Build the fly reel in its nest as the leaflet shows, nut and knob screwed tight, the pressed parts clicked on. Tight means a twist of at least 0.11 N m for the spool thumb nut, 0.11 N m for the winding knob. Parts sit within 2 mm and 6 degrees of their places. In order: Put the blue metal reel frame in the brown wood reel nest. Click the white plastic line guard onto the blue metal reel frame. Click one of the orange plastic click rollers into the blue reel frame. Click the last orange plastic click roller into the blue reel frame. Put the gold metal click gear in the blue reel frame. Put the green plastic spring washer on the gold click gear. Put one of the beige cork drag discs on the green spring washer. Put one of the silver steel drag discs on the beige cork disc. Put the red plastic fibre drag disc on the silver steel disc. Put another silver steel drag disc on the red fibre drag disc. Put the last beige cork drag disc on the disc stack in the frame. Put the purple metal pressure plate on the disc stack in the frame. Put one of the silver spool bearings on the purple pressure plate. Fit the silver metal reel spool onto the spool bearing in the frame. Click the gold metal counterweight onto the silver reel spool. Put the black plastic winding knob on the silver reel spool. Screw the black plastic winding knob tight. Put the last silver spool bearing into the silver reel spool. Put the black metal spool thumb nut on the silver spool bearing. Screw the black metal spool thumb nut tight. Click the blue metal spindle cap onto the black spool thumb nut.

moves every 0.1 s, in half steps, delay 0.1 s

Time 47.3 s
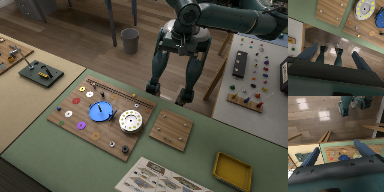C554 R474591427501600498594498466110e443539497 L532610361500600501405499532110e605569372

hold
B505500502
B516499508
B532498515
B545497520
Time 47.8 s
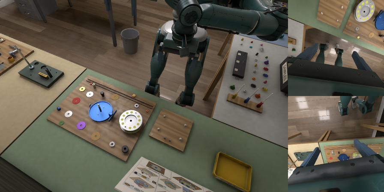C554 R473591419501600497595498468110e440539488 L533610355499600500404499529110e605569367

B554497524
B555498525
B552498524
B543498520
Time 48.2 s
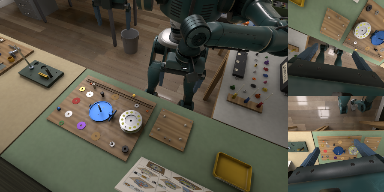C554 R469591390502600498597498475110e431539457 L534610330499600501403499522110e605569348

B530498514
B515499507
hold
hold
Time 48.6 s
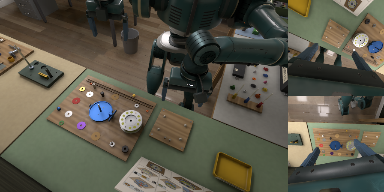C554 R468591379502600498597498478110e429539445 L535610321499600501402499520110e606569341

hold
hold
hold
hold
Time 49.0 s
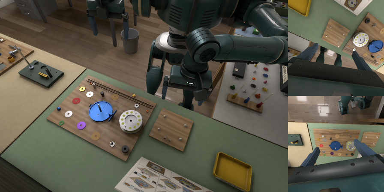C554 R468591380502600498597498478110e429539446 L535610321499600501402499520110e606569341

hold
hold
R494500500499502498500
R487500498499506498500
R479500497497512497500e496510514
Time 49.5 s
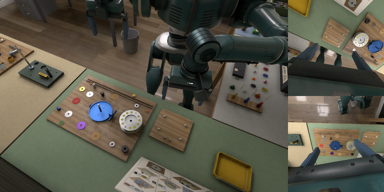C554 R467591379502600497597497476110e428541446 L535610321499600501402499520110e606569341

R473502497496516495500e494516521
R468504496495518497500e491524523
R462506496495520494500e490532522
R459508496495522491500e488538523
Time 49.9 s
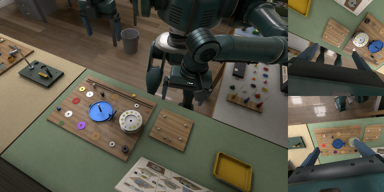C554 R460592379506600493593492463110e427546451 L535610321499600501402499520110e606569341

R458512494495524491500e487542522
R457518493495524491500e487548519
R458524491496522490500e488552513
R463530487498522489500e487558506
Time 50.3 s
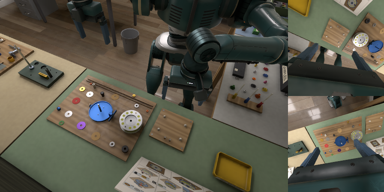C554 R450596378512599488584483448110e424557455 L535610321499600501402499520110e606569341

R468536485498522489500e489558496
R475540480500520487500e488564489
R482542476501516489500e487560479
R491544471503512492500e492556470
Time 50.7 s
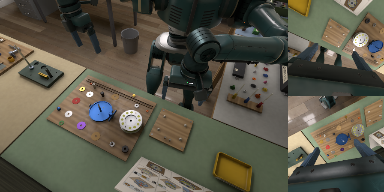C554 R444604374520597485573476436110e421570453 L535610321499600501402499520110e606569341

R498544464505508493500e492554460
R504542462506506495500e495544451 Le498498501
R512540458507504499500e497536444
R515534456505502503500e500526439
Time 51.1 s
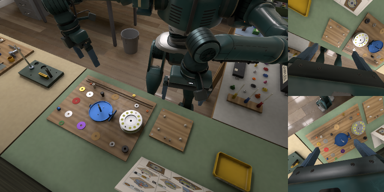C554 R445614366522597489569476432110e420580443 L535610321500600501402499520110e606569341

R517530456505500506500e501514443
R517522459507498508500e504510441
R516518460506498510500e506504442
R513514463506498513500e507496447
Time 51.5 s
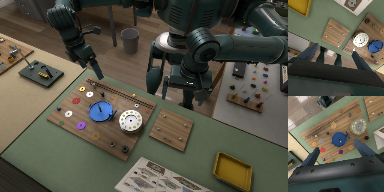C554 R448619356517598494571483431110e421583429 L535610321499600501402499520110e606569341

R510508465503498513500e508492454
R509504471502498514500e507486459
R506504476502498514500e507486468
R503500479502500511500e508490469
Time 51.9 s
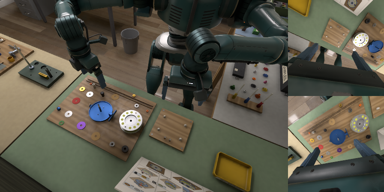C554 R450620350506600496573493432110e423580420 L535610321499600501402499520110e606569341

R503498482501500510500e506488476
R502500487501500507500e504490483
R499498493501500504500
hold
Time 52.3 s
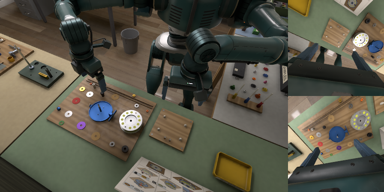C554 R450620347501600498573498432110e424578416 L535610321499600501402499520110e606569341

R500500500
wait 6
R501500502
hold
R500500500
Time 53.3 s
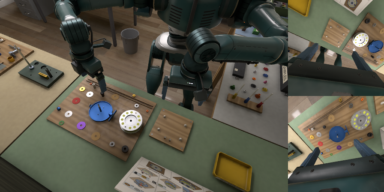C554 R450620347501600497573498432110e424578416 L535610321499600501402499520110e606569341

hold
R499506498500500500460 L507500505
R495526494500500500460 L528496518
R491554489498500501460 L556494534
R486584483498500501460 L579492548
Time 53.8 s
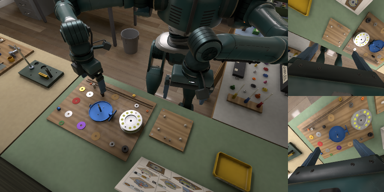C554 R449624346501600497573498432097e424580416 L539610324499600501402499520110e613569341

R483598483500500500460 L595490558e601486513
R487594488500500500460 L602490563e607474523
R495574494498500501460 L600490564
R499554498498500501465 L600490564
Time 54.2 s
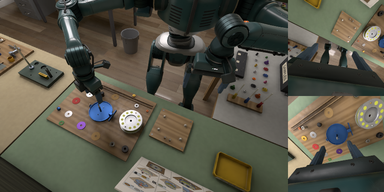C554 R447643343500600497573498432061e425586415 L559608336499600500402499520110e635566345

R500532500 L599490562
R500516500 L602492563
L602490563
L595490558
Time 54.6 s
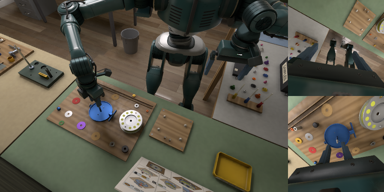C554 R447650343500600497573498432030e425587415 L581606350499600500402499520110e657567357

L583490550
L561492537
L538496523
L519498510
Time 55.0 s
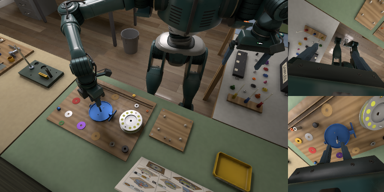C554 R447650343500600497573498432030e425587415 L596604360499600500402499520110e669568368

hold
hold
R507518499
R511538498
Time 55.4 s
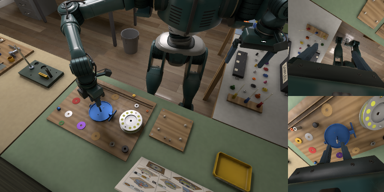C554 R447650343500600497573498432030e425588415 L598604360499600501402499520110e670569369

R507548499
R501548502
R500542500
R502534499
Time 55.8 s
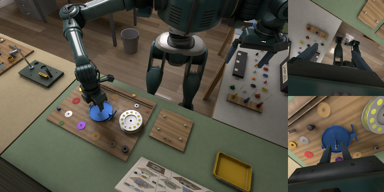C554 R448660343500600497573498432030e426591414 L598604360499600501402499520110e670569369

R500518500
hold
hold
R500500500
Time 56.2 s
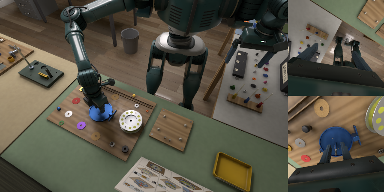C554 R448663343500600497573498432030e426592414 L598604360499600501402499520110e670569369

R500500500500500500470
hold
hold
hold
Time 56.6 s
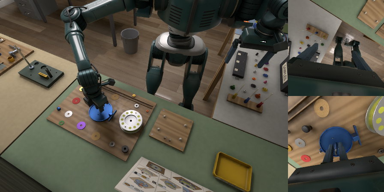C554 R448663343500600497573498432008e426592414 L598604360499600501402499520110e670569369

hold
hold
R500496500
R499476498
R503452497
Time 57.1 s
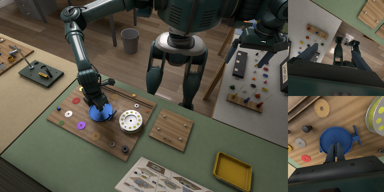C554 R448662343500600497573498432007e426592414 L598604360499600501402499520110e670569369

R523440493499504498500
R546440489500510497500e506482476
R576462481502522499500e517492456 L500500500
R602484475500534500500
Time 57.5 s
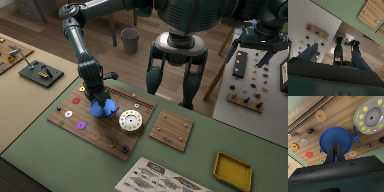C554 R458650340501600497567497425007e428589409 L598604360500600501402499520110e670568369

R615498471500546500500
R620500470500556500500
R624502469500568500500
R624504469499576498500
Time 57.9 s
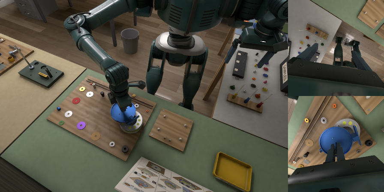C554 R483650336499600498531498405007e439593393 L598604360500600501402499520110e670568369

R623504471499580498500
R623504471499580498500
R623506471500576500500
R618508472500568500500
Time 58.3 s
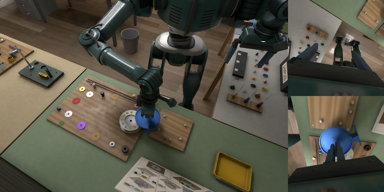C554 R511652331497600499473498404007e457598378 L598604360500600501402499520110e670568369

R607512474497560500500
R591516480497550500500
R560520487499538498500
R533520492499526498500
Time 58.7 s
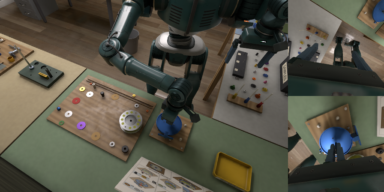C554 R531655328497600499439498421007e474601371 L598604360499600501402499520110e670568369

R512514495500514500500
R504504499500504500500
hold
hold
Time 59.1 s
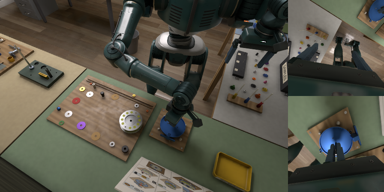C554 R533657327497600499434497425007e476602371 L598604360499600501402499520110e670568369

R500502500
R503504500500502500500
R503512500
R503520500
R500522500
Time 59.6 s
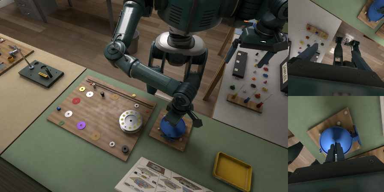C554 R534659327497600499433498425007e477603371 L598604360499600501402499520110e670568369

R502518499
R500510500
R500504500
hold
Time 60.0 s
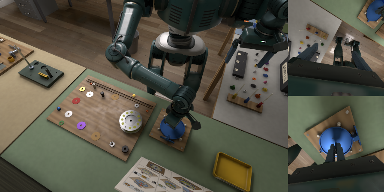C554 R534662327497600500434498425007e477604371 L598604360499600501402499520110e670568369

hold
R500502500500500500516
hold
hold
hold
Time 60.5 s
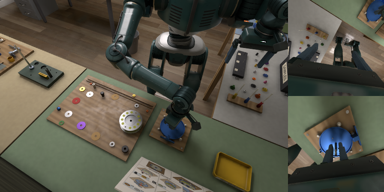C554 R534663327497600500434498425023e477604371 L598604360499600501402499520110e670568369

R491490505
R476476512
R451468526
R424474544
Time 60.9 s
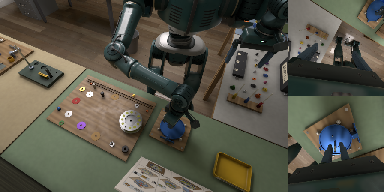C554 R530659329497600499434498425023e471603373 L598604360499600501402499520110e670568369

R405484556500498500500
R395494562
R392498564
R387500566503498500500
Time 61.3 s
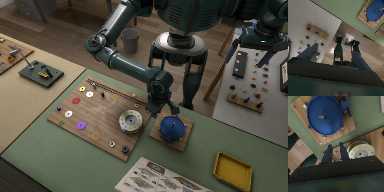C554 R509656341497600499434497425023e449602386 L598604360499600501402499520110e670568369

R387500566503496500500
R387500566500496500500
R390500566
R389498564501498502500
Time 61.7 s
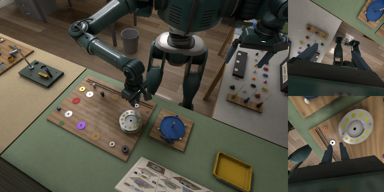C554 R485656355497600498436497423023e431597407 L598604360499600501402499520110e670568369

R389498564503496500500
R391498563
R391500563500498500500
R392498564500498500500
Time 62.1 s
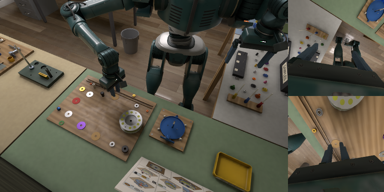C554 R461656369497600499437498422023e421588432 L598604360499600501402499520110e670568369

R399500561
R411502553
R429508540501498502500
R454514526
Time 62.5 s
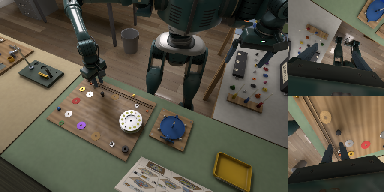C554 R440656382497600499438497421023e420578448 L598604360499600501402499520110e670568369

R478512514
R491506505
hold
hold
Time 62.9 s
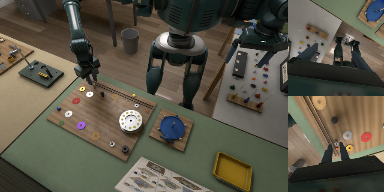C554 R435658384497600499439498421023e421577450 L598604360499600501402499520110e670568369

R499520498
R500538497
R500542497
R499534498
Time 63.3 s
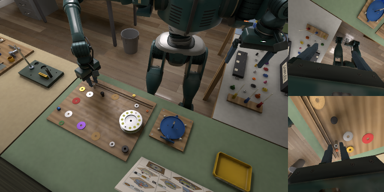C554 R435663384497600499439498421023e420579448 L598604360499600501402499520110e670568369

R500518500
hold
hold
R500500500500500500477
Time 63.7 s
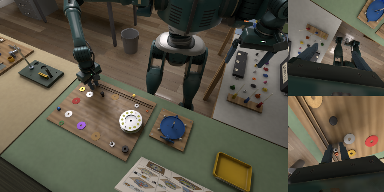C554 R435666384497600499439498421023e420580447 L598604360499600501402499520110e670568369

hold
hold
hold
hold
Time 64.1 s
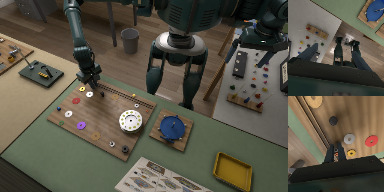C554 R435666384497600499439498421012e420580447 L598604360499600501402499520110e670568369

hold
R507490496
R520470493
R545460482
R576466469500498500500
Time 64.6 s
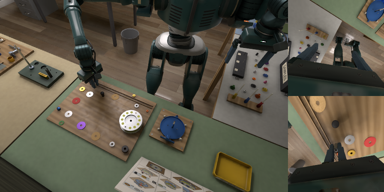C554 R440661382497600499439497421012e420580446 L598604360499600501402499520110e670568369

R601480458
R614490452e506544415
R620496449500498500500e516548399
R618496450e528546391
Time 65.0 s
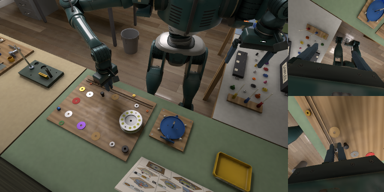C554 R464658372497600499440497420012e422590428 L598604360500600501402499520110e670568369

R617496452499498498500
R621494451499496498500
R620494452
R620496452500496500500
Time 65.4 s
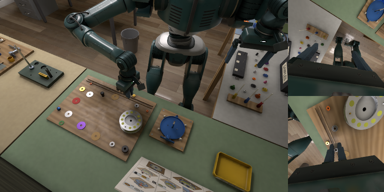C554 R490657361497600499442498419012e433599404 L598604360500600501402499520110e670568369

R618496450500496500500
R620494449499496498500
R617496449
R616496450499498498500
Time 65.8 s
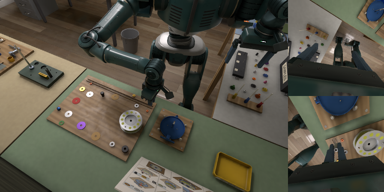C554 R516656350497600499444498417012e453604384 L598604360500600501402499520110e670568369

R611498454499496498500
R599502459
R576508469
R548512479
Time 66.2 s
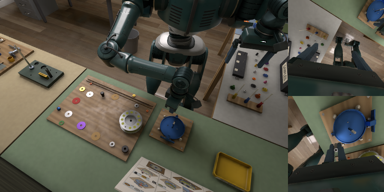C554 R537657342497600499445498416012e473605373 L598604360500600501402499520110e670568369

R525512489
R509508495500498500500
hold
hold
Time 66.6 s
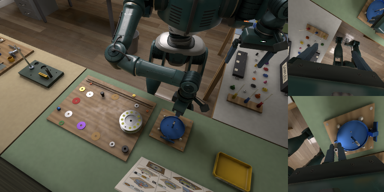C554 R540658340497600499446497416012e476605372 L598604360499600501402499520110e670568369

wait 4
R498504501
R498508501
R500510500
R499510498
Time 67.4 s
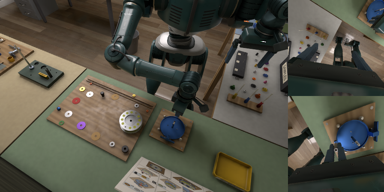C554 R540659340497600499446498416012e476606372 L598604360499600501402499520110e670568369

R502510499
R500514500
R500500500
hold
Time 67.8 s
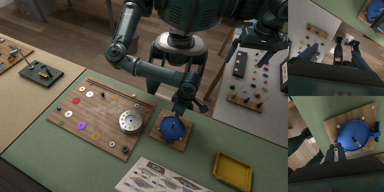C554 R540661340497600499446498416012e476606372 L598604360499600501402499520110e670568369

hold
R500500500
hold
hold
hold
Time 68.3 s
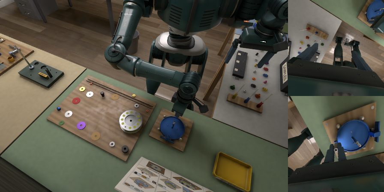C554 R540660340497600499446498416012e476606372 L598604360499600501402499520110e670568369

R500502500
R500506500
R500508500
R500508500
R500508500
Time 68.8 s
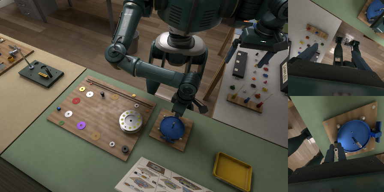C554 R540661340497600499446498416012e476607372 L598604360499600501402499520110e670568369

R500508500
R500506500
R500508500
R500508500
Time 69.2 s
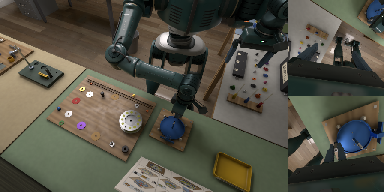C554 R540663340497600499446498416012e476607373 L598604360499600501402499520110e670568369

R500510500
R500510500
R498512501
R498512501501502502500
hold
R498512501503500500500
